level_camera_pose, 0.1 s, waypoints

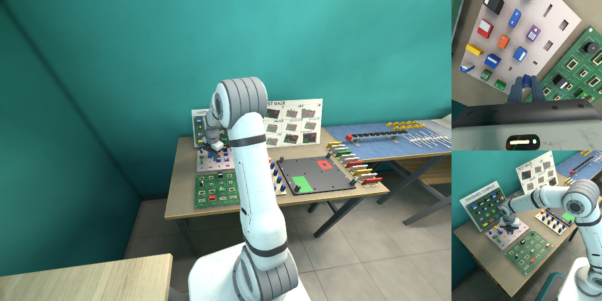R -67 584 596, -1 100 0, 73 0 -69, 16. Camera 1470, 0 67 75, 100 0 0
R483646399499600500573500431016

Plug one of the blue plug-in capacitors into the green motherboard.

R489646391500600500600500490000
